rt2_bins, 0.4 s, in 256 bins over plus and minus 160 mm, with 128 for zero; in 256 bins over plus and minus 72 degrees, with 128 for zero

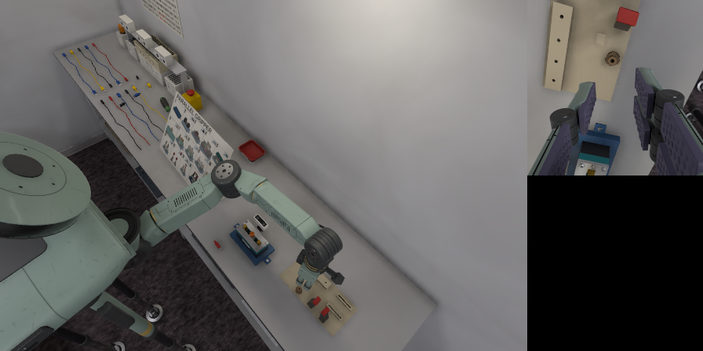R 541 -449 170, 0 1 -100, -99 -15 0, 34. Base. Camera 215 -531 1094, 45 39 -81, 68 -73 3

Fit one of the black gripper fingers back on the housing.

0 126 94 115 128 128 106 184 128 128 128
